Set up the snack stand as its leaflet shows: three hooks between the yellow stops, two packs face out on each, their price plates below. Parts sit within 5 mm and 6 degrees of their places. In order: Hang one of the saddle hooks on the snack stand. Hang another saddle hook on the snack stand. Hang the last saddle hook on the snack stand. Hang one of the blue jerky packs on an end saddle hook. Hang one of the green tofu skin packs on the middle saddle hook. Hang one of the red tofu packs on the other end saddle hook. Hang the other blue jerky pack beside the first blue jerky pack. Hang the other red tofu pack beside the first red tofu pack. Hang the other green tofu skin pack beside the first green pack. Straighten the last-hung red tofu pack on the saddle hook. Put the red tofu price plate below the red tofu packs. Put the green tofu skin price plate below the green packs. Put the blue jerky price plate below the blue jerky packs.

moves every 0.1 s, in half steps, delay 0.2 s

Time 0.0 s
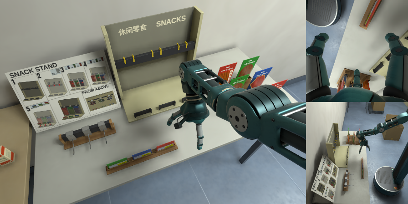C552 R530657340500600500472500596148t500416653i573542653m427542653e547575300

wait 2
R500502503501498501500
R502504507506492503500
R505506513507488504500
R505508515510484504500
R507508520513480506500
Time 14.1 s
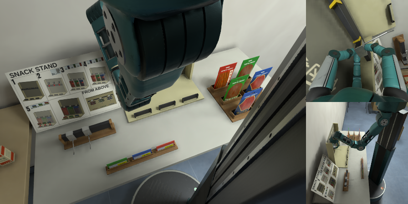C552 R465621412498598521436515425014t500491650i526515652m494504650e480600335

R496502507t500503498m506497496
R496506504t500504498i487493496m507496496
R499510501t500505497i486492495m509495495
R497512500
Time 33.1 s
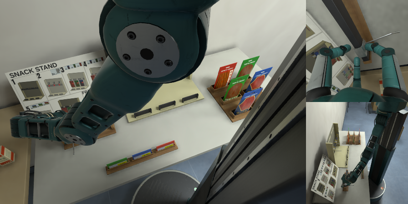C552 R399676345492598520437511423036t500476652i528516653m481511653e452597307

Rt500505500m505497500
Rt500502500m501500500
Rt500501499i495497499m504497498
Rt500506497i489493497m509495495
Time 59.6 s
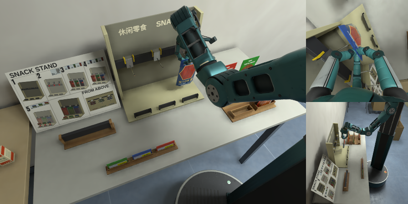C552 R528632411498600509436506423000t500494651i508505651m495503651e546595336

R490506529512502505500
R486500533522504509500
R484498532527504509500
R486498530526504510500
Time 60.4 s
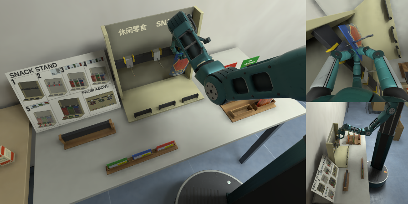C552 R523634424490595531433517428000t500494651i508505651m495503651e545595336

R500498500
hold
hold
R500502500t500524483i471483474m529483473
Rt500513492i482489488m517490487
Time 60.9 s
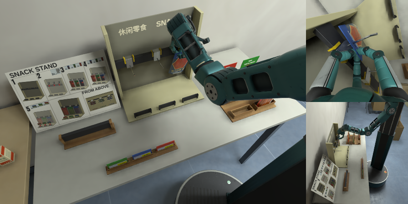C552 R523634425490594532432517428000t500494651i508505651m495503651e545595336

Rt500499499i497498498m501500498
R501500499t500494501i503501501m494503501
Ri502501501
R501498499t500496501i502501501
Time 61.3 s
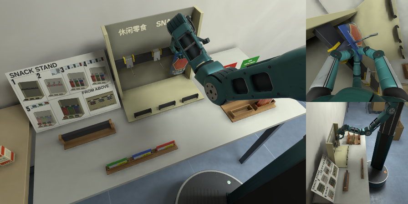C552 R523634425490594532432517428002t500491651i510506652m493504651e545595336

R500486500t500498501m496502502
R500472500
R500462500i499500500m497502501
R503460497
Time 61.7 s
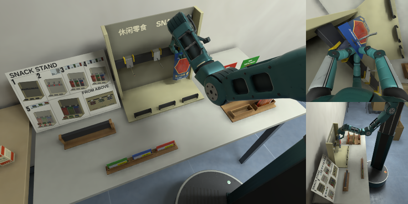C552 R523631425490594532433517428009t500487653i512507653m490506652e545595336

R519474491497500500500m500500499
R542494484496498499500t500501500m501499500
R571510475490498496500
R592516467486498495500t500497500i503501500m498501500
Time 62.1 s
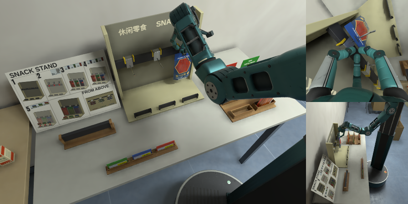C552 R528626423491595531433517428010t500487653i511506653m488507652e547596336

R599518463484498496500t500491500i507504500m493504500
R599522463483498495500t500491500i508504500
R599524460483498492500
R597528459484498494500
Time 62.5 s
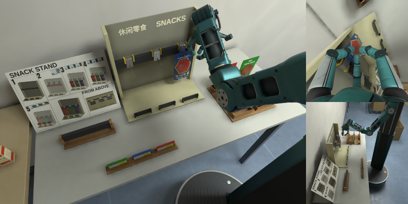C552 R548630415493598520434510425021t500480653i516509652m484509653e557601331

R596530460484498494500
R596528463484498494500
R595528464486498495500
R589528468488498495500
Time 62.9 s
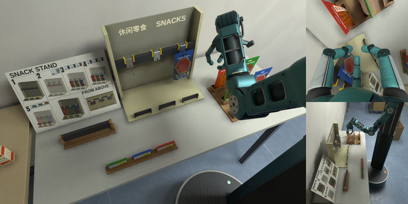C552 R569636405497600508436504423027t500478653i519511653m481511653e565604327

R570524474493498496500
R547520481494498497500
R525512490
hold
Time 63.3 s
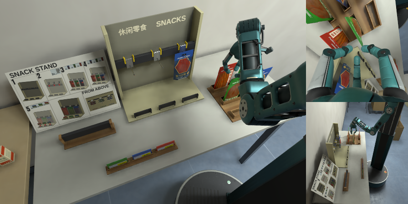C552 R585641399499600501437500422027t500478653i519511653m481511653e570606323

hold
hold
R499518499t500506500i495497500m505497500
R497536497t500509500i493496500m507496500
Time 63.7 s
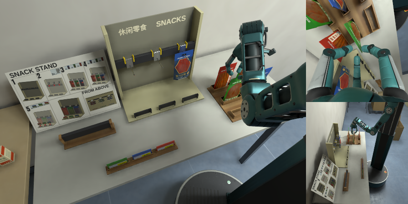C552 R586642399500600500437500422027t500478653i519511653m481511653e570606323

R497542497500502497500t500504499i497498499m502499499
R497536497t500509496i489493494m512493494
R499522499500500500500t500503500i498499500m503498500
Rt500503501i498499501
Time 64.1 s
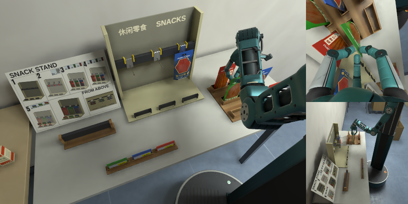C552 R585650398501600500437501423012t500486652i513507651m487507651e570607320

Rt500498501i502501501m498501501
R501500499t500512493i484491490m516491490
Rt500523485i472484478m529484477
Rt500527482i467481472m532482472
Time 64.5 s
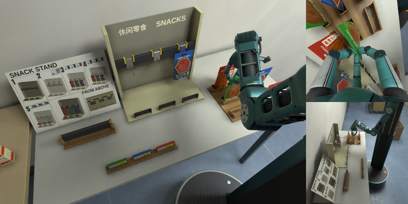C552 R585651398500600500437500422004t500490651i510505651m492505650e570607320

hold
Rt500523484i469482473
R500498500
R500494500
R499486501
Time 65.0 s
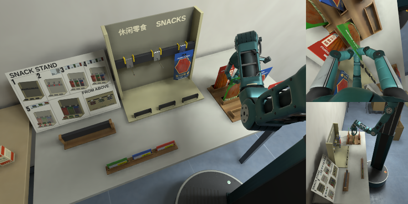C552 R585651398500600500437500422000t500494649i508505650m495503649e570607320

R500472500
R500460500
R499448499
R499446499
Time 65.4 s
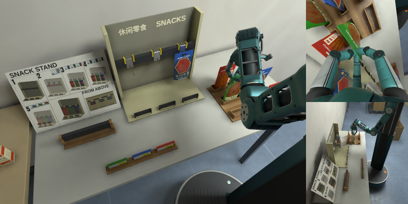C552 R585646398500600500437500422000t500494649i508505650m495503649e570606321

R500452500
R500466500
hold
hold
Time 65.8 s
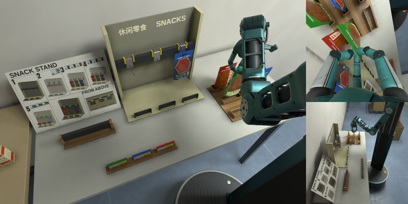C552 R585636398500600500437501422000t500494649i508505650m495503649e570605324

R500500500
hold
hold
R477496498
R453492495
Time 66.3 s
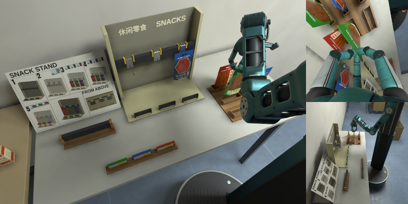C552 R585635398500600500437500422000t500494649i508505650m495503649e570605325

R427492493503500500500
R409492493
R400494490501500501500
R396494489503502503500
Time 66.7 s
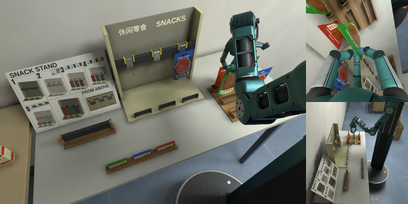C552 R571634397500600501437501422000t500494649i508505650m495503649e565605324

R398494491
R401496493503500503500
R402498492503500503500
R400498490503502503500
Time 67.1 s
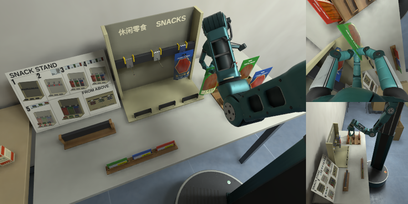C552 R549633396499600504436502423000t500494649i508505650m495503649e557604324

R399500489
R396500489503500503500
R396498489504500501500
R398496491
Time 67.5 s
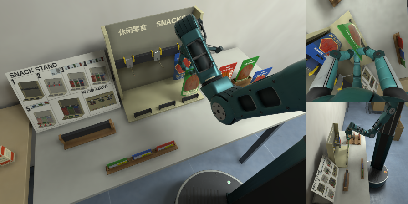C552 R526633394498600506436503423000t500494649i508505650m495503649e547602325

R404498496501500501500
R411500503503502503500
R431500510
R455500513
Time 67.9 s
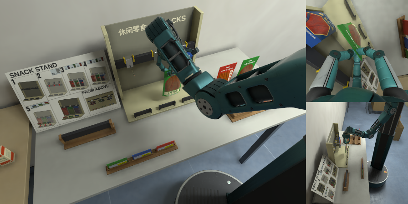C552 R505633394498600508435505424000t500494649i508505650m495503649e536596328

R478500510
R494498503
hold
hold
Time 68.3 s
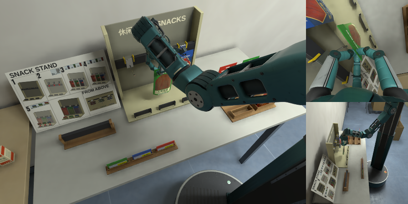C552 R499633396497600508435505424000t500494649i508505650m495503649e532593330

hold
hold
R496500510501498501500
R495500520
R495500523
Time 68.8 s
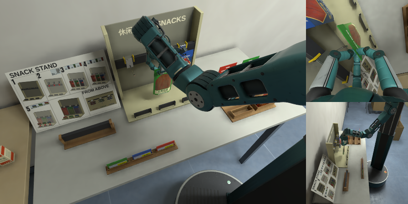C552 R499633396497600508435504424000t500494649i508505650m495503649e532593330

R494504522
R491506522
R490508523501500501500
R489504527512502505500
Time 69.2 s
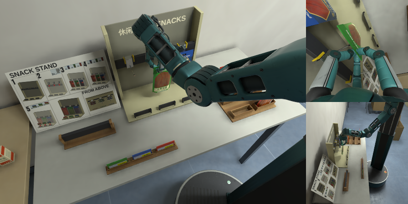C552 R498633401497600509436504424000t500494649i508505650m495503649e530590334

R486500533522504509500
R486500533526504510500
R487500532524504509500
R490500526519502506500
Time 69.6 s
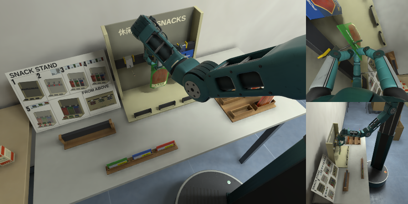C552 R495634408493598519434509426000t500494649i508505650m495503649e530590334

R491500519513500504500
R496500510
hold
R500498500501500501500
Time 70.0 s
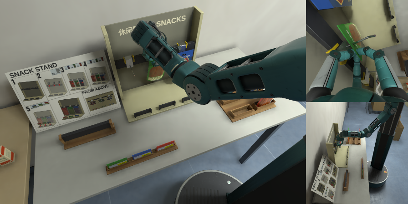C552 R493634413489595531433516428000t500494649i508505650m495503649e530590333

hold
hold
R501502499m528484474
Rt500516490i476486482m522488483
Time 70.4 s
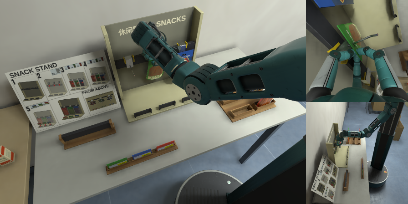C552 R493634414489594531433516428000t500494649i508505650m495503649e530590333

Rt500504498i490494495m507496496
R499500499t500495503i501501502m496502503
Rt500494503i503502502m495503503
R500498500m495503503
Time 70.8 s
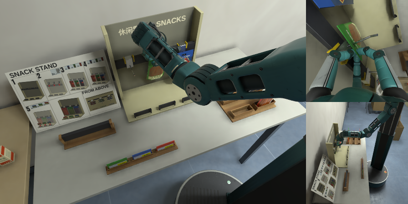C552 R493635413489594531433516428000t500493650i509505651m494503650e530590333

R500486500t500497501i501501501m496502502
R500472500t500499500m496502501
R500460500m497502501
R504458498m497502501
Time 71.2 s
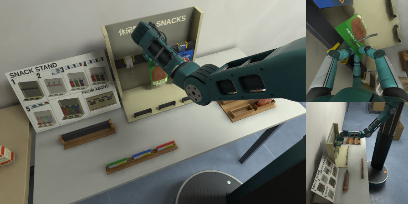C552 R493633413489594531433516428009t500487653i512507653m490506652e530590333

R521470495499502499500i499499499m499500500
R542486492m501499499
R569500490496500499500
R591506486493500499500t500497500i503502500m498501500
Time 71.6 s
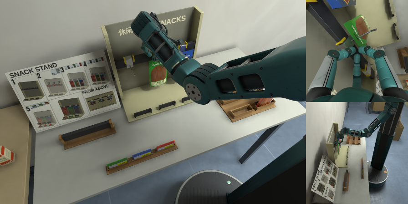C552 R496625412489594531432516428010t500487652i511506653m488507653e532592333

R600512483493500499500t500492500i508504500m493504500
R600514483493500499500t500491500i508505500
R600514483493500499500t500494500
R600514483493500499500
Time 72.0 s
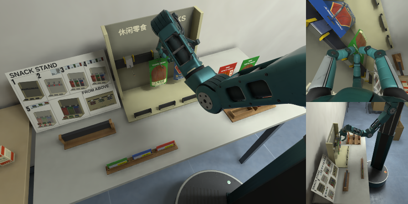C552 R515627409489596527432513427018t500482652i515509652m485509652e544599328

R601514481490500499500
R602514480490500499500
R604512481491500498500
R607510484491500498500
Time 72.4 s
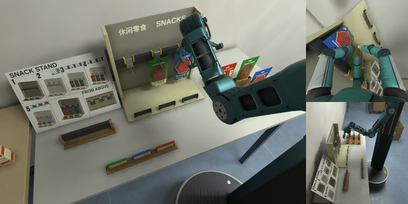C552 R537630404489597521432508427027t500478652i519511652m482511652e555604324

R605510485490502499500
R605510485490502499500
R603510483491500498500
R600512483491500498500
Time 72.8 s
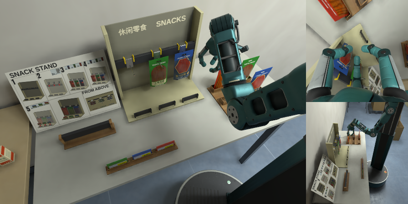C552 R560632400490598514432504427027t500478652i519511652m482511652e564606321

R603512485491500498500
R604512487493500499500
R603514485493502499500
R598514484491502498500
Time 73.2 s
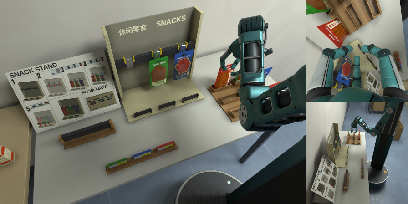C552 R582635396491599508432500426027t500478652i519511652m482511652e572607320

R597512483493500499500
R597510483493500499500
R600512483493500499500
R596512484496500499500
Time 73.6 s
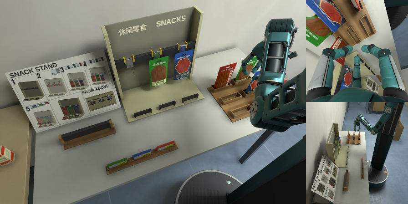C552 R604638392491600502432495427027t500478652i519511652m482511652e579606321

R574514487496500499500
R551514492
R525508496
hold
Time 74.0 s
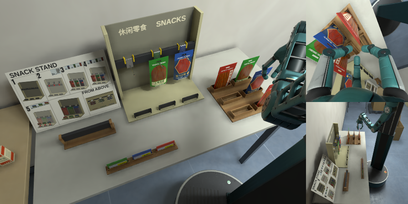C552 R622641389491600498432492427027t500478652i519511652m482511652e586604322

hold
hold
hold
R502518504t500505500i496498500m504498500
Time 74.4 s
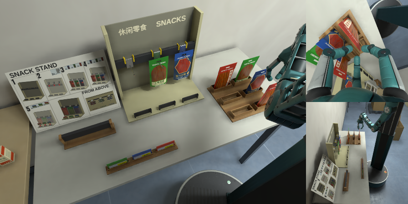C552 R624642388491600498432493427027t500478652i519511652m482511652e586604322

R503538506500500497500t500508500i494496500m507496500
R502544504t500506500m505497500
R501538501t500508497i490494495m511494495
R501524501t500502500i499499500m502499500
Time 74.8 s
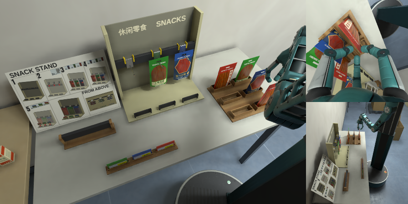C552 R624647389492600498432493427017t500484652i515509653m485508653e586604321

Rt500503501i497498501m503498501
R500502500t500501499i498499499m502499499
Rt500515492i481489488m519489488
Rt500526484i469482475m530482475
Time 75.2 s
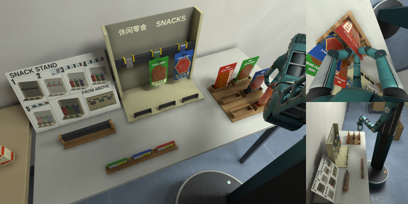C552 R625651389492600498432493427008t500488652i511507652m490506652e585604321

Rt500526483i468481472m531482472
Rm529483473
R500498500
R500496500
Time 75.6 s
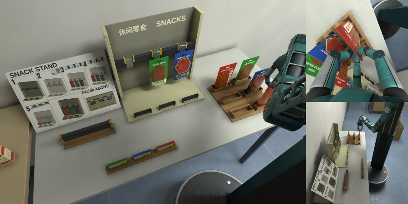C552 R625651389492600498432493427000t500494650i508505650m495503649e585605321

R500490500
R500478500
R500466500
R500452500
R500446497
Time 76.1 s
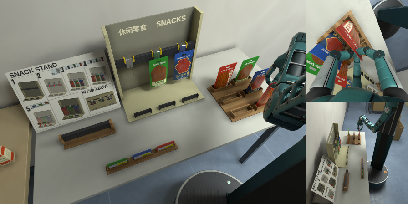C552 R625648389493600498432493427000t500494650i508505650m495503649e586604322

R500450497
R500458497
R500474500
hold
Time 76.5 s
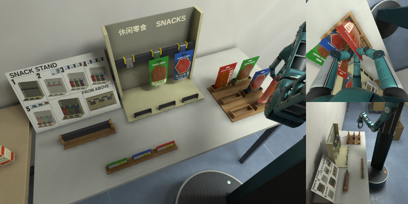C552 R624638389493600498432494427000t500494650i508505650m495503649e587603324

hold
hold
hold
R473496497
R445492495
